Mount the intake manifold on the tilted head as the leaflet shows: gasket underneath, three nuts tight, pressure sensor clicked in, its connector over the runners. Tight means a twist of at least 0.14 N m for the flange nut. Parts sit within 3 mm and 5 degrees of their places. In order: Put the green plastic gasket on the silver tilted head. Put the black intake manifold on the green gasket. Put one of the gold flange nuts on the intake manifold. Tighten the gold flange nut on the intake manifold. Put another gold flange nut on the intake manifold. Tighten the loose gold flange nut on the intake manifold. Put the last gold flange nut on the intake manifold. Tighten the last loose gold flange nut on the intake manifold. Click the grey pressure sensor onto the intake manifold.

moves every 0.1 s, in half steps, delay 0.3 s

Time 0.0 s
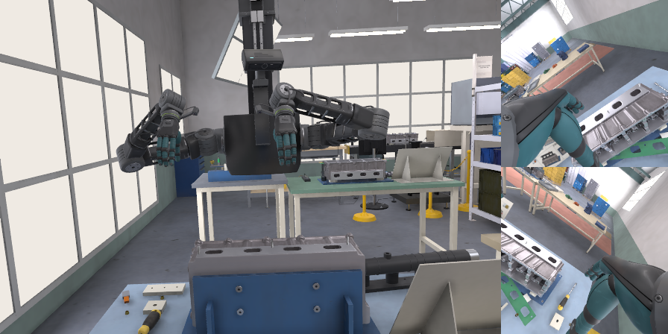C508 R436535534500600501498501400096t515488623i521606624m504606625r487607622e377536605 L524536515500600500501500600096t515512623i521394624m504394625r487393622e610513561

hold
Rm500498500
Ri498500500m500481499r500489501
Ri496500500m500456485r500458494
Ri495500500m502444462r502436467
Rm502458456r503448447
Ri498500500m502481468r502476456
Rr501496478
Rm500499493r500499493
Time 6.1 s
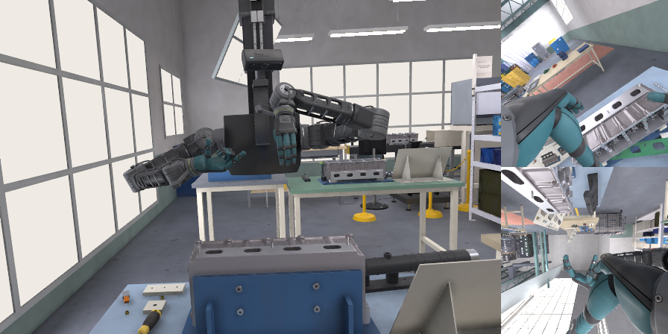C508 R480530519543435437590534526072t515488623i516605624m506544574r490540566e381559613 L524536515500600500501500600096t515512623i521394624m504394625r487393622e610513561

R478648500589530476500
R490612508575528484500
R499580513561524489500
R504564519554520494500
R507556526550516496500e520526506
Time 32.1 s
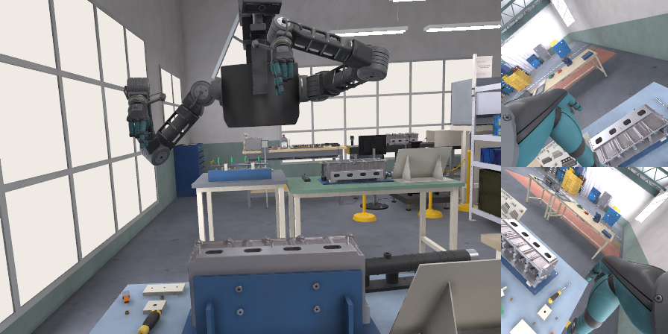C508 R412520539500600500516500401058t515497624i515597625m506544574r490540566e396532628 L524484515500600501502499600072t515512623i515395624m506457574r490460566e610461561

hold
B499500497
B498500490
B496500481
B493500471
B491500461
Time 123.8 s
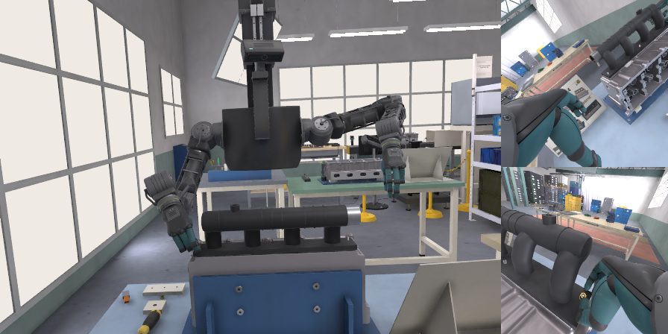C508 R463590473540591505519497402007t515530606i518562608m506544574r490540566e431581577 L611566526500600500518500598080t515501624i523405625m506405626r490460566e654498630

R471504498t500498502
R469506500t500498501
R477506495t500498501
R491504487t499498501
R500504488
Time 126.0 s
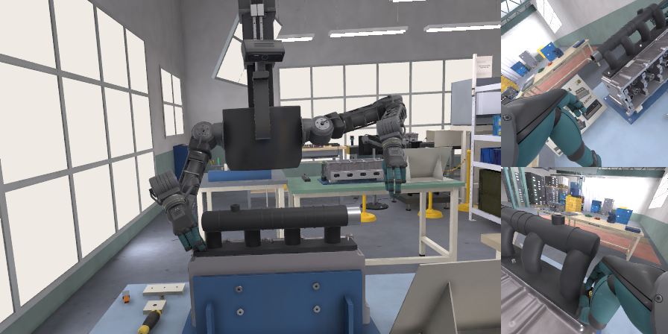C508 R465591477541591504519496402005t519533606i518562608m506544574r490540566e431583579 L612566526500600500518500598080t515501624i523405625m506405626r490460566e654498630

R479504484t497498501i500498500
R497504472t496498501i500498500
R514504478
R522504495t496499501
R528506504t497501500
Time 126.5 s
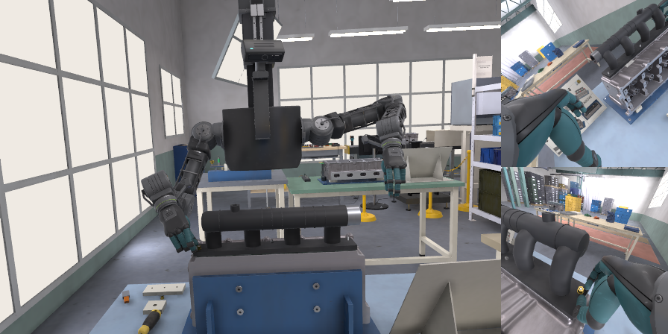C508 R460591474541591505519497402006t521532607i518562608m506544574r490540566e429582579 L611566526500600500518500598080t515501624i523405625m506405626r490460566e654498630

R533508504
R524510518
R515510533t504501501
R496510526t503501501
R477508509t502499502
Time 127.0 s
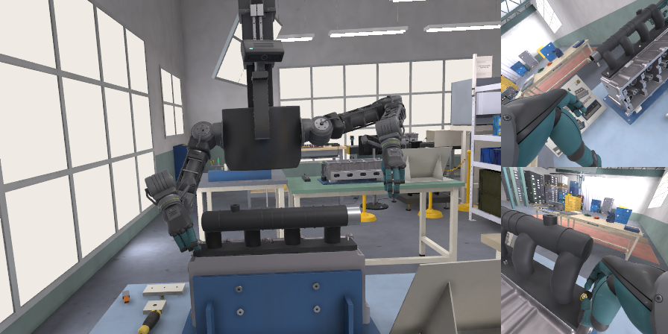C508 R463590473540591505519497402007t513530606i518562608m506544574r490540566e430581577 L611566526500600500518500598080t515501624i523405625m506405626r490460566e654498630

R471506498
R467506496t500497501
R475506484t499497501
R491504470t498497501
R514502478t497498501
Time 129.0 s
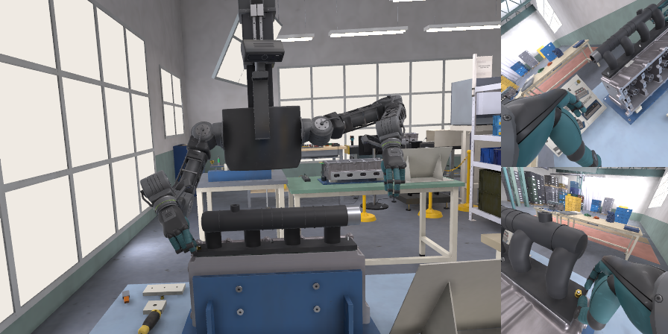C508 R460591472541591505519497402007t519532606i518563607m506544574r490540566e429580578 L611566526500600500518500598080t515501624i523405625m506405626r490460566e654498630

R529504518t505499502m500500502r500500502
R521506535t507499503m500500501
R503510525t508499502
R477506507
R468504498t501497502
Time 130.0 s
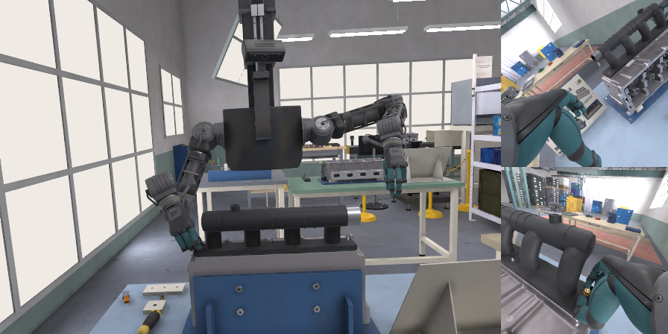C508 R462591476541591505520496402007t522532607i518563608m506543574r490540566e428582580 L612566526500600500518500598080t515501624i523405625m506405626r490460566e654498630

R530506505t496501500
R532508506t498501500
R523510520t501501501e513516518
R513510532t503502501
R494510525t503501501
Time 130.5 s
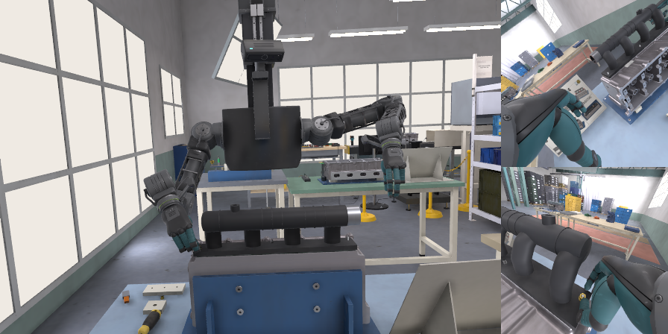C508 R462590473540591505519497402008t514530607i518562608m506543574r490540566e430580577 L611566526500600500518500598080t515501624i523405625m506405626r490460566e654498630

R476508508
R471506498t500497502
R469506497t499496502
R469506492i500499499
R480506487
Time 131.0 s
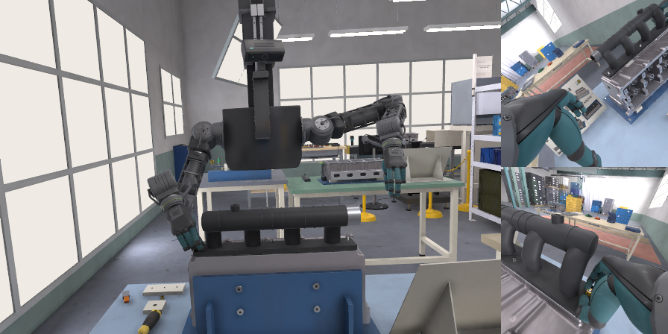C508 R464591476541591505520496402004t519534606i518562608m506543574r490540566e430583580 L612566526500600500518500598080t515501624i523405625m506405626r490460566e654498630

R498506489t497497501
hold
hold
Ri500501501
Rt500500501
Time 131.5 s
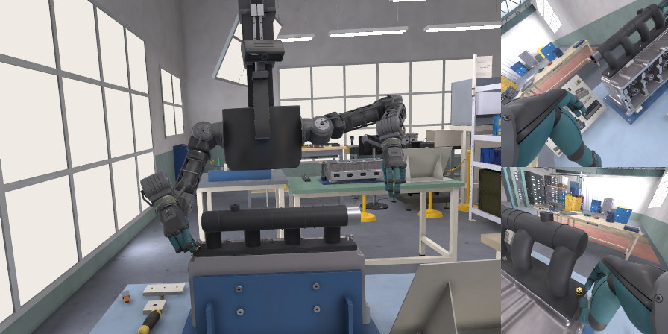C508 R460591474541591505519497402007t517531606i518561607m506543574r490540566e429581579 L611566526500600500518500598080t515501624i523405625m506405626r490460566e654498630

hold
R502504501500496500500
R507504500502472494500t500500501
R513504499503448488500i499501501
R515504498504434486500t501500501
R517504499504436486500t501505501i500496501
R516506501502458489500t501502500
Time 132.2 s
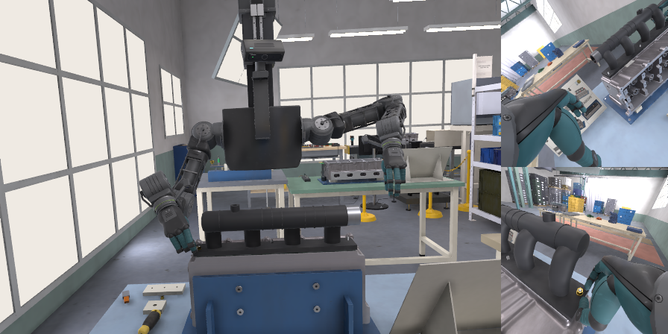C508 R460591474542591508526497404006t516531606i518562607m506543574r490540566e428580577 L611566526500600500518500598080t515501624i523405625m506405626r490460566e654498630

R513508501t501500500i501495500
Ri501494499
Rt502505498i501495497m500500499
R511508502500502500500t502513495i502489494m500500497r500500497
R512510503499506502500t503520490i504484489
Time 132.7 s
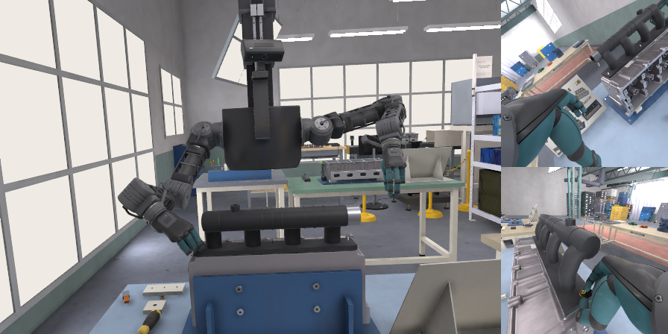C508 R461591474542586528562494422006t516530607i518559609m506543574r490540566e429569565 L611566526500600500518500598080t515501624i523405625m506405626r490460566e654498630

R511510502497520505500t503521489i504482487m500500497r500500497
R512510503496536510500m500500497r500500497
R512508503496544510500m500500497
R514508504496546510500i504483488m500500497r500500497
R510506506497546508500
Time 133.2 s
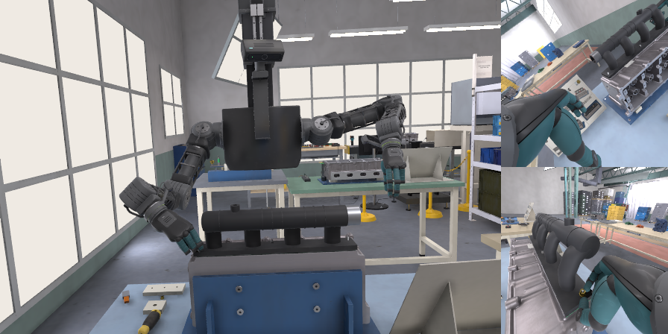C508 R461591474542588524557495418005t517531607i518558608m506543571r490540563e428571568 L611566526500600500518500598080t515501624i523405625m506405626r490460566e654498630

R511508505501546506500t503515493i503484490m500500497r500501497
R511508505502546504500e520532532
R510508504501544503500
R511508502499530502500t505515492m500501497r500501498
R511508502500514500500t504512494i502488492m500500498
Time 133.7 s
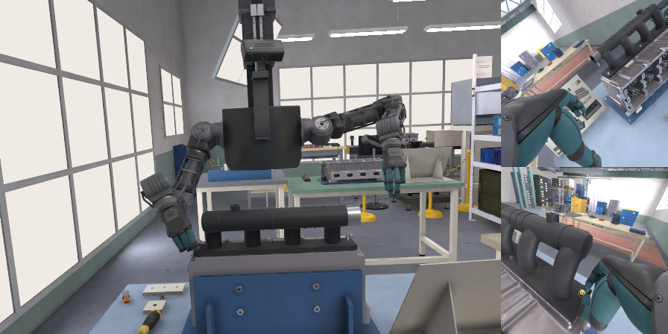C508 R461591474541591505521496402000t516536604i519556607m506543567r490541559e428581578 L611566526500600500518500598080t515501624i523405625m506405626r490460566e654498630

Rt502504498i501495497m500499500r499500500
R510508499502502501500t500499500i500501500m500499502r500499501
Rt500496501i500503500m500500502
R510508499t501495502i500503500
Rt501496502i500503500
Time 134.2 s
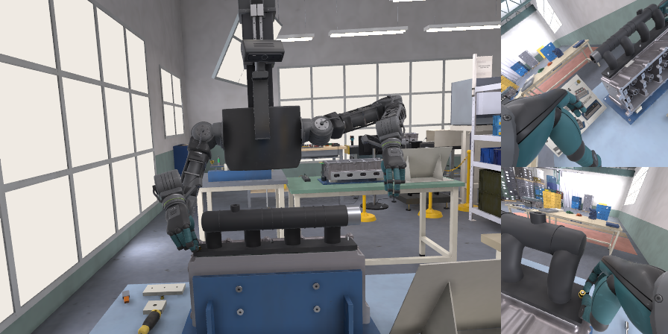C508 R461591474540592496498496400000t515536604i519556607m506543564r490542557e431585582 L611566526500600500518500598080t515501624i523405625m506405626r490460566e654498630

hold
Rt502498502
R506506502501494498500t502497502
R506506502499470497500t502497503
R503504499500444496500
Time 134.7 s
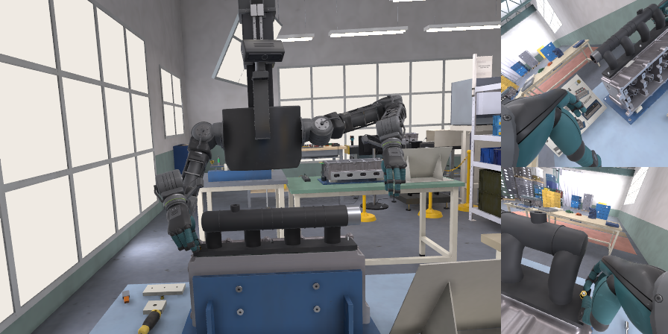C508 R462591474539592496498497400003t514534603i519559607m506543566r490541558e432584582 L611566526500600500518500598080t515501624i523405625m506405626r490460566e654498630

R499506497501432491500
R499506497500432488500t501501504i499496501m500500508r500499509
R500506500501456491500t500498503
Ri500496500r500500507
R501508503i501495500
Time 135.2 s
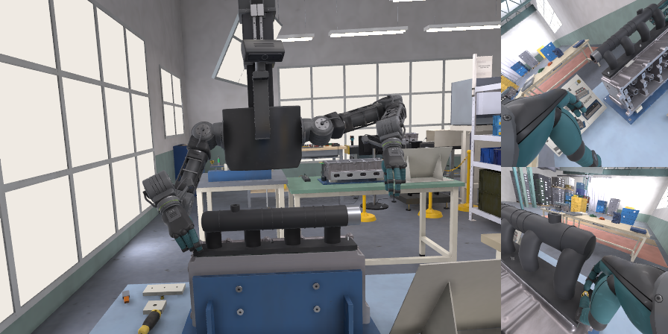C508 R463591474541591510531497405005t518532604i519560607m506543566r490541558e428579576 L612566526500600500518500598080t515501624i523405625m506405626r490460566e654498630

Ri501495500
R498508503500502500500t499502500i500497498
R500508504499506502500t500511496i502491494m500500498r500500497
R498508506500520504500t501518492i503486489m500500497
R500508504498536506500t501518491i503483487m500500497r500500497
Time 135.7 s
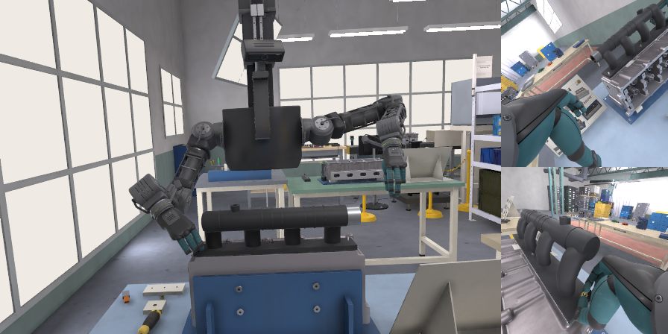C508 R463591474542589518548496412003t519531606i519555609m506543574r490540566e428574571 L612566526500600500518500598080t515501624i523405625m506405626r490460566e654498630

R502508504498546506500i501482486m500500497r500500497
R501510503500548507500m500500497r500500497
R499510502501546506500t502516491m500500497r500500497
R499510502501546503500m500500497r500500497
R499510502501548503500e526526526
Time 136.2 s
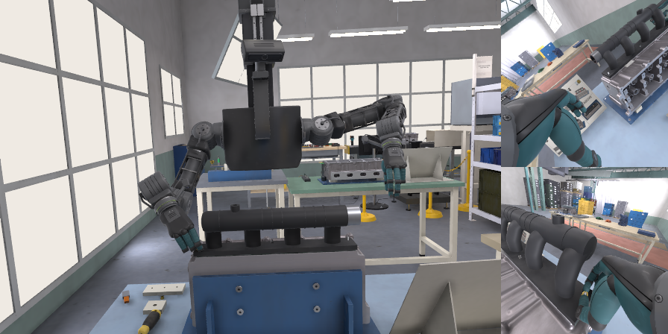C508 R463591474541591508528496404001t518534605i519557609m506543570r490540563e428579577 L612566526500600500518500598080t515501624i523405625m506405626r490460566e654498630

R499510502501546503500t503515492m500500497r500501497e529522521
R497510501501530503500e520514513
R497510501502514501500t503511496i502485490
R497510501502506501500t501504499i500495497m500500501r500499501
Rt500499500i500501500m500500502
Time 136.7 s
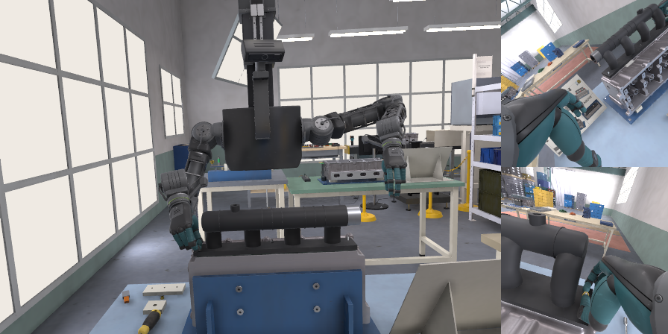C508 R463591474538592491487496401000t516535604i519556609m506544566r490541558e433586583 L612566526500600500518500598080t515501624i523405625m506405626r490460566e654498630

Rt500496500i499503500
Rt500495501i500504500r500500501
Rt500496502
R497508501t500497501
Rt500497501
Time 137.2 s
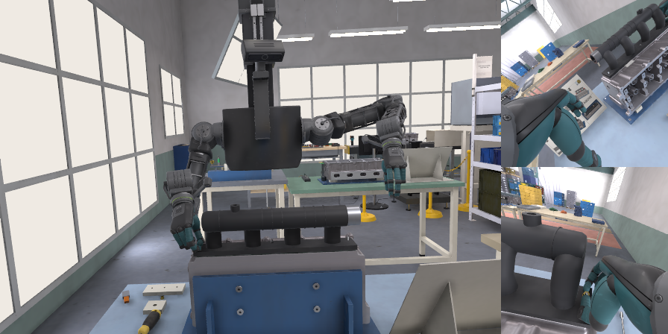C508 R463591474537592489481496402001t516534604i519557608m506543566r490540558e434586584 L612566526500600500518500598080t515501624i523405625m506405626r490460566e654498630

R499506502500494500500i499503502
R497506501501474498500t499497502
R496506500502454497500i500504502
R494506498502444497500i500504503
R494506498500440496500
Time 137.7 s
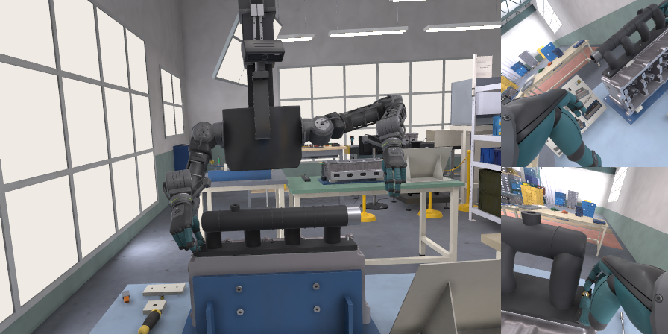C508 R463591474538592490485496401005t517531604i519559608m506543567r490540559e434586584 L612566526500600500518500598080t515501624i523405625m506405626r490460566e654498630

R495506497501440491500t500500503i498503501m500500508r500500507
R496506495503440488500t500500502i499500499m500500507
R496508495504438486500t500503500i499497497m500500503r500500503
R496508495502442485500t499502499i500497498m500500497r500500497
R497506498502462489500t498500500i500498499r500500497
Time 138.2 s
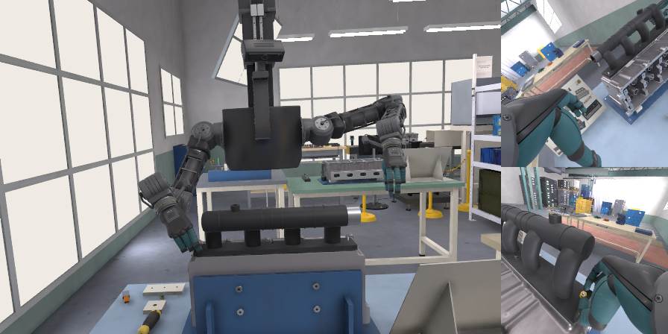C508 R462591474542590512534497406007t518530605i518561608m506543571r490540562e427579576 L611566526500600500518500598080t515501624i523405625m506405626r490460566e654498630

Ri500501500m500500497r500500497
R501502503i500502501m500501498r500501499
Rt499498502m500501499
Rm500500501r500500501
hold
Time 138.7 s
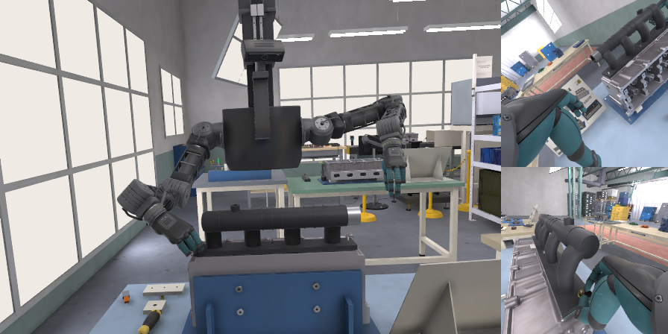C508 R462591473542586528563494422003t518533604i518559606m507543569r490540561e428567564 L612566526500600500518500598080t515501624i523405625m506405626r490460566e654498630

hold
R504504505
R508504510t499500501i500495500r500500501
R509506508t500506498i501490496r500501500
R506506506t502512495i503485492m500500498r500501498
Rt502515494i503484490m500500497
Rt502515494m500500497r500500497
